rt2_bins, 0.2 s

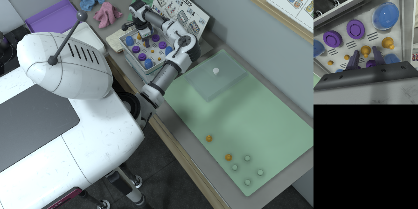R 571 457 172, 0 1 -100, 15 99 1, 40. Base. Camera 175 -487 1261, 19 47 -86, 83 -55 -12

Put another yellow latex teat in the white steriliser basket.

0 128 128 128 128 128 128 163 128 128 128
